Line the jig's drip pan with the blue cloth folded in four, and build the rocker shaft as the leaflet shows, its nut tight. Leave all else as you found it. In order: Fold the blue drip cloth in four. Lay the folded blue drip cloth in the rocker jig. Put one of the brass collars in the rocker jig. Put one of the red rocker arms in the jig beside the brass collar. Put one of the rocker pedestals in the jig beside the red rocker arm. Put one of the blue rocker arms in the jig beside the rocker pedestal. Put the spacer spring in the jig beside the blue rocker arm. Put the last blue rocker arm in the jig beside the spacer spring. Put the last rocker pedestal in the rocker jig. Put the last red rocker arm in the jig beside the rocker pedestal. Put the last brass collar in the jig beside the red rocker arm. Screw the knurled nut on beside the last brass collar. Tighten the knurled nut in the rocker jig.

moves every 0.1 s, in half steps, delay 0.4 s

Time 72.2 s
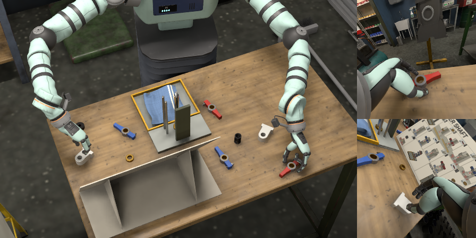C552 R416866509499600501579501439024t513521605i518558606m503558605e380825594 L588880497465586462426500567026t513487605i513434605m506464562e598838604

Lt500496500i500505500
hold
Lt500496500i500504500
Lt500496500i500504500
Lt500496500i500504500
Lt500496500i500504500
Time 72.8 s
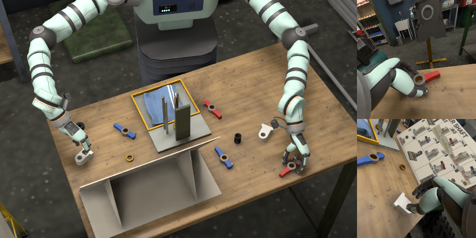C552 R416867509499600501579501439024t513521605i518558606m503558605e380825594 L588881497466586462426500567022t513485605i513437605m506464562e598838604

Lt500496500i500499500
Lt499500500i500501500
Lt500495499i501506499
Lt500490497i501511497m500500498
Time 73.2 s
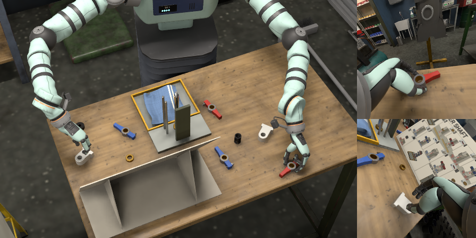C552 R416866509499600501579501439024t513521605i518558606m503558605e380825594 L588881497466586462426500567016t513481605i513441605m506464562e598838604

Lt501486496i501513496m500500497
Li501512497
Lm500500497
Li502512497m500500497
L500494502i502513497
L502482502m500500497
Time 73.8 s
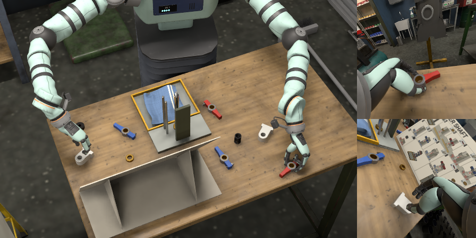C552 R416867509499600501579501439024t513521605i518558606m503558605e380825594 L588881497466586462426500567013t513479604i513443605m506464560e598838604

L502470502
L500468502
L497474503m500500498
L499484504
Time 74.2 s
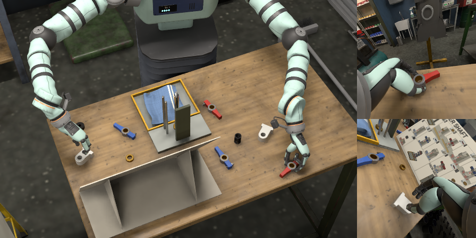C552 R416866509499600501579501439024t513521605i518558606m503558605e380825594 L588880497466586462426500567013t513478604i513442605m506464557e598838604

hold
Lm500499499
hold
L497494505
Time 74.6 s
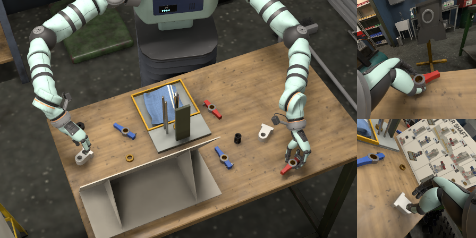C552 R416866509499600501579501439024t513521605i518558606m503558605e380825594 L588875497466586462426500567013t513478604i513442605m506464555e599836604

L476482515500502500500
L451470526500504500500
L431458536500506500500e511488504
L417452542500508500500
L415446543500508500500
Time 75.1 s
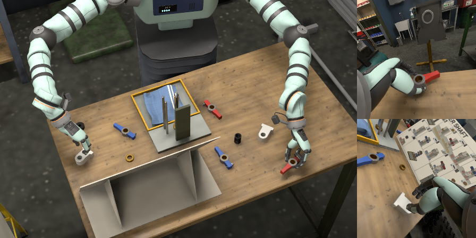C552 R416867509499600501579501439024t513521605i518558606m503558605e380825594 L588875497466586462426500567013t513478604i513442605m506463553e599836604

L413442543500508500500
L412438540500508500500
L410436538502510502500
L412438540502510502500
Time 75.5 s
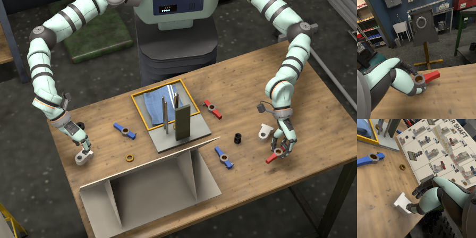C552 R416866509499600501579501439024t513521605i518558606m503558605e380825594 L574867504465586463429501570013t513478604i513442605m506463553e602834606

L413438545500510502500e480472477
L409438544500510502500e473468472
L405440541500510502500e464470468
L408440539500512502500
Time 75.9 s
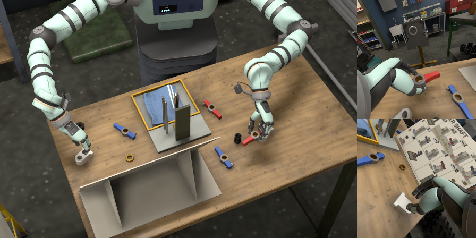C552 R416867509499600501579501439024t513521605i518558606m503558605e380825594 L554854512462586465433501574013t513478604i513442605m506463553e601830604

L413442541500512500500
L413448543500512500500
L410454540500512502500
L405462541500512502500
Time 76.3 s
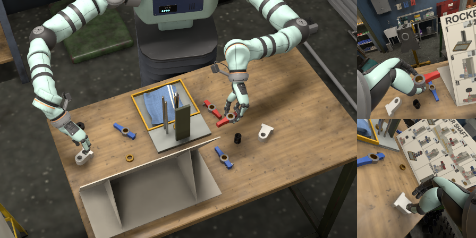C552 R416867509499600501579501439024t513521605i518558606m503558605e380825594 L534842521459585467439501579013t513478604i513442605m506463553e595824598

L402470544500512500500
L418484540500510500500
L440498530500508500500
L468504518500506500500
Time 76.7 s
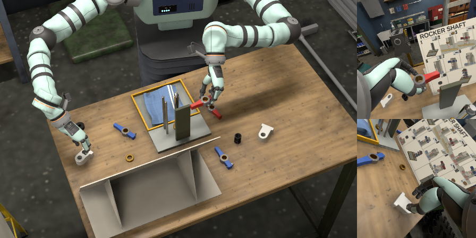C552 R415867509499600501579501439024t513521605i518558606m503558605e380825594 L514831530456585471446501584013t513478604i513442605m506463553e586817592

L486504509
hold
hold
hold
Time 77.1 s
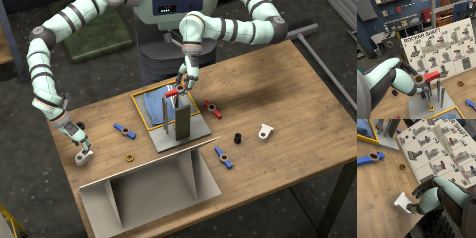C552 R415867509499600501579501439024t513521605i518558606m503558605e380825594 L496828538454585474452501588013t513478604i513442605m506463553e574812588

hold
hold
L503496503
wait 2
L502506502
L502514502500502502500
L503516503
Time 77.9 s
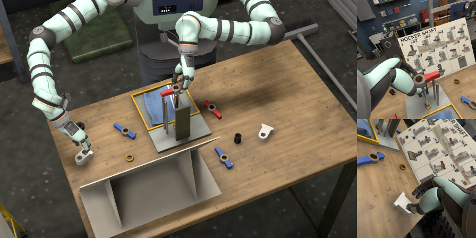C552 R415867509499600501579501439024t513521605i518558606m503558605e380825594 L494829538454585475453501588013t513478604i513442605m506463553e573813587

L505516503497500503500
L503518503497500503500
L502522500
L502538500500502502500
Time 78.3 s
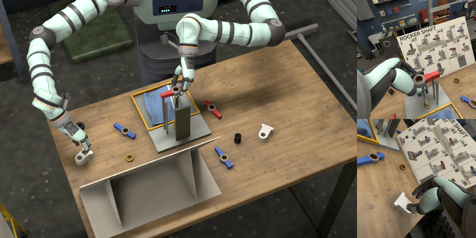C552 R415867509499600501579501439024t513521605i518558606m503558605e380825594 L494832538453585475454501589013t513478604i513442605m506463553e573814587

L503554503
L503562505
L501566504
L501568504
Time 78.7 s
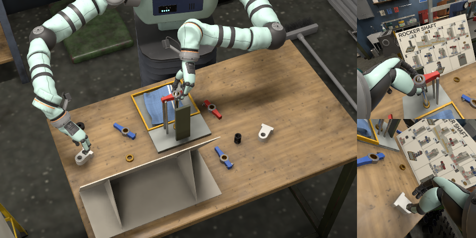C552 R415866509499600501579501439024t513521605i518558606m503558605e380825594 L494837538452584474454501589013t513479604i513443605m506463553e574819588

L501568506
L501568504
L503564503
L505558503
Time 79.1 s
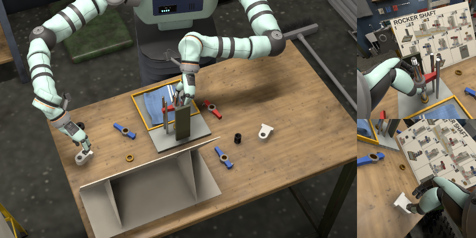C552 R415867509499600501579501439024t513521605i518558606m503558605e380825593 L494852538451583474455501589013t513479604i513443605m506463553e575828589

L503550505
L501534504
L502516502e498504502
hold
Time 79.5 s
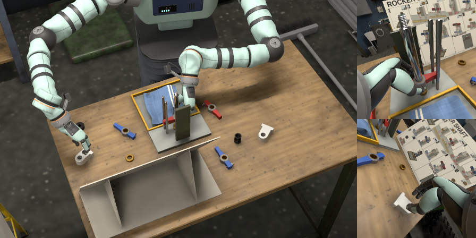C552 R415867509499600501579501439024t513521605i518558606m503558605e380825594 L494868538451583474455501589013t513478604i513442605m506463553e576838592

hold
L502496502
hold
Rt500497500i500502500m500503500 Lt500491498i501510497
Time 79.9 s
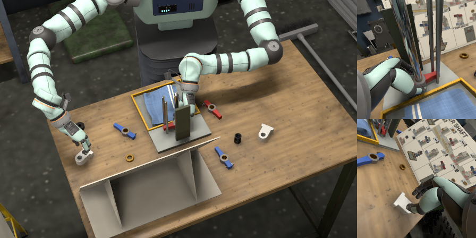C552 R415867509499600501579501439024t513521605i518558606m503558605e380825594 L494875538451583474455501589013t513478604i513442605m506463553e576843593

Rt500492500i500508500m500508500 Lt500497499i500504499
Rt500491500i500509500m500509500 Lt500501500i500499500
Lt500501500i500499500
Lt500501500i500498500
Lt500502500i500498500
Lt500502500i500498500
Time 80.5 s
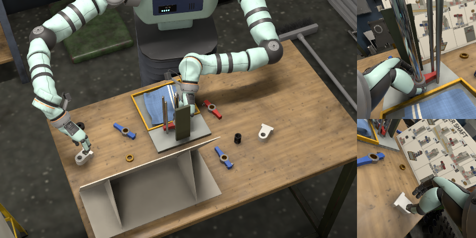C552 R415867509499600501579501439029t513518605i518560606m503561605e380825594 L494875538451583474455501589014t513479604i512442605m506463553e576842593

hold
R502500502 L503496503t500502500m500501504
R502516502 L509484508i500499500m500500505
R502532502 L515470514m499500506
R503538503 L529462518m499500505
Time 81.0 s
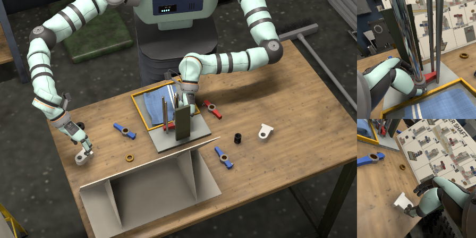C552 R415867509499600501579501439043t513512605i518567606m503567605e380825594 L494874538451583474455501589018t513482604i512439605m506463553e576842593

R504538501 L540462525m500500504
R504530501 L540468523m500500502
R504522501 L535478518m500500502
R502510500 L520488511
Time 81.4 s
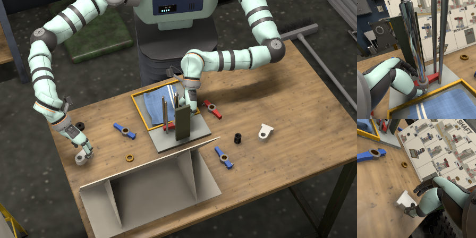C552 R415872509499600501579501439043t513512605i518567606m503567605e380827593 L497871540451583474455501589020t513483604i512438605m505463558e578841594

R502500502
hold
hold
hold
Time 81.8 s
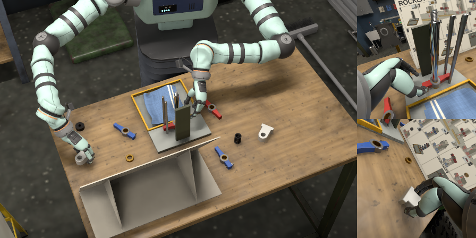C552 R416879509499600501579501439043t513512605i518567606m503567605e381831593 L504865544451583474455501589020t513483604i512438605m505463561e586838596

hold
R503494503
hold
R502494502
hold
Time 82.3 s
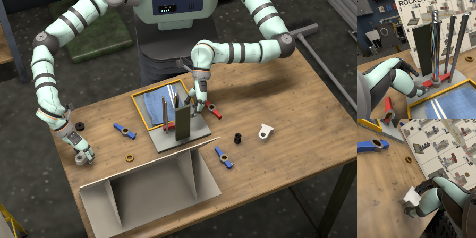C552 R416879509499600501579501439043t513512605i518567606m503567605e381832593 L504865544451583474455501589020t513483604i512437605m505464562e586838596

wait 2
Rt500506500i500495500m500495500
hold
Rt500506500i500495500m500495500
Rt500505500i500494500m500495500
Rt500504500i500494500m500495500
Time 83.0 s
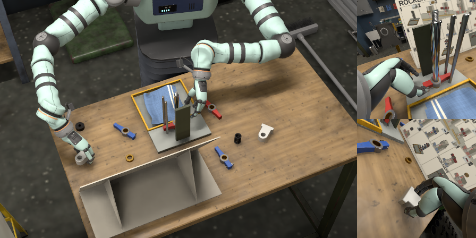C552 R416879509499600501579501439043t513512605i518567606m503567605e381831593 L504865544451583474455501589020t513483604i512437605m505464562e586838596

Rt500504500i500494500m500495500
Rt500503499i500497499m500499500
Rt500509498i500495498m500499499
Rt501514497i500492498m500498499
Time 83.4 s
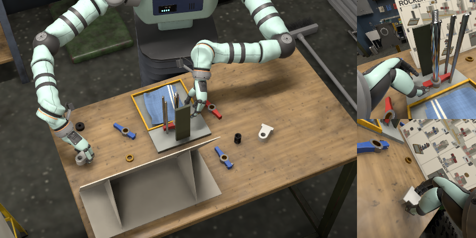C552 R416879509499600501579501439031t513518605i518561606m503562605e381831593 L504865544451583474455501589020t513483604i512437605m505464562e586838596

Rt501515497i500491498m500497499
Ri500490498m500496499
Rm500495499 L503496505
hold
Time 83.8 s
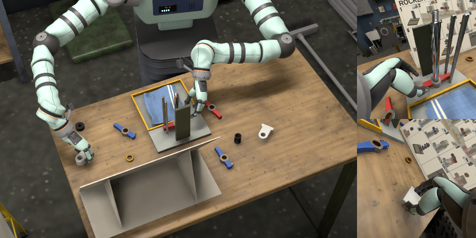C552 R416879509499600501579501439028t513518605i518559605m503560605e381831593 L504865544451583474455501589020t513483604i512437605m505464562e586838596

hold
hold
R502482502
R503470505
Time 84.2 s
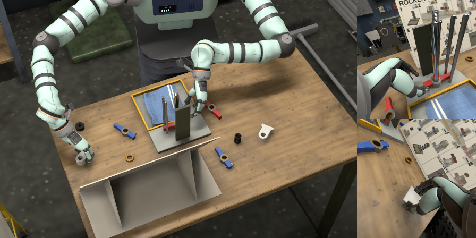C552 R416879509499600501579501439027t513520605i519559606m503559605e381831593 L504865544451583474455501589020t513483604i512437605m505464562e586838596

R503468505
R500472502
R500482500
hold
hold
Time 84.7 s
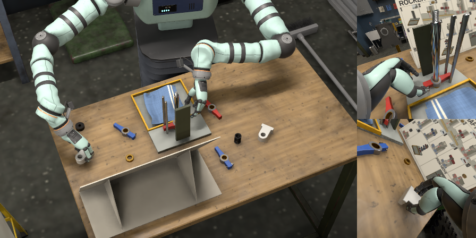C552 R416876509499600501579501439027t513519605i519559606m503559605e381830593 L504865544451583474455501589020t513483604i512437605m505464562e586838597

hold
R521488527498504500500t502514496i499489497 L528496512500510498500e534486513
R542482552498506502500 L558494523501522494500
R562474573 L587488533504530491500
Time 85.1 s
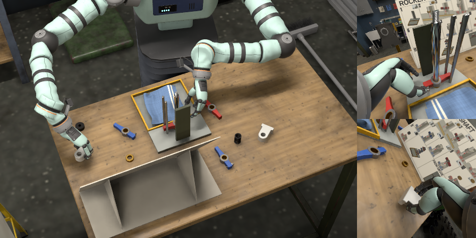C552 R416873509499600501579501439027t513519605i519559606m503559605e381829593 L504865544451583474455501589020t513483604i512437605m505464562e586838597

R578466582500502500500 L603484536504536489500
R584468584 L608484538504538489500
R587474578502498498500 L608484538503540488500
R592478575503496497500 L604486539503540488500
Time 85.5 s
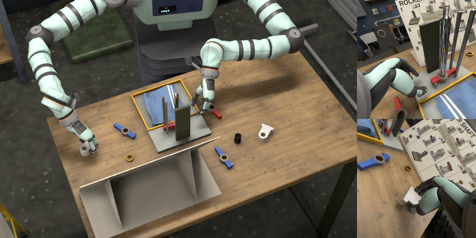C552 R422871515499600500577501437027t513519604i518559605m503559605e377827597 L513865547452585480465502594020t513483604i512437605m505464562e594836600

R596482576503496497500 L603488543503540488500
R595480570503496497500 L607486546500540490500
R595476563505496497500 L609484544500540490500
R598478560504496499500 L607484544501538488500
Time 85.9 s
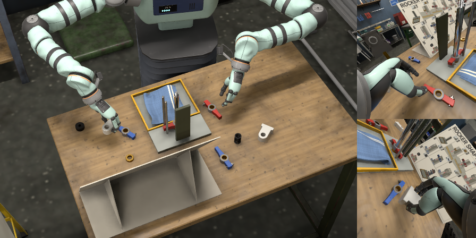C552 R441865533499600500577501437027t513519604i518559605m503559605e373821602 L536862556456590496493501600020t513483604i512437605m505464562e615826619

R602484557502498498500 L600482540498538489500
R604490549 L585486535498534491500
R606496541503502497500 L565490528497526493500
R611498536503504497500 L537494516499516496500
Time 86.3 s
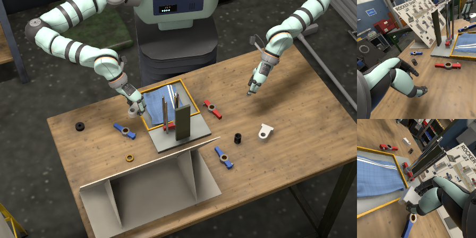C552 R462861547500600502579501439027t513519604i518559605m503559605e376820597 L559860566465593508523501597020t513483604i512437605m505464562e626812641

R614500533500508498500 L513496507
R611502526500512498500
R608504519500514498500
R608506513498518498500
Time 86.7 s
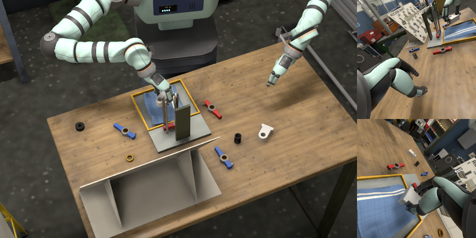C552 R485860557501600504578501438027t513519604i518559605m503559605e390824584 L576858573473595512544501590020t513483604i512437605m505464562e627804654

R611510508498522500500
R611516499498526500500
R609520489498530500500
R606524482498534500500
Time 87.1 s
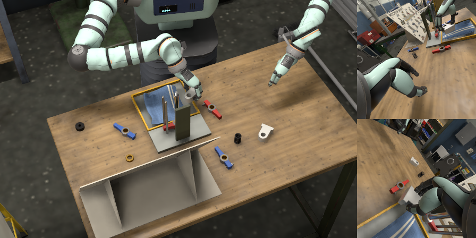C552 R511862561502600504572502431027t513519604i518559605m503559605e414826571 L577858573473596513545501589020t513483604i512437605m505464562e627803655

R603526479496536501500
R593528475496536501500
R580532472498534502500
R554532477498524500500
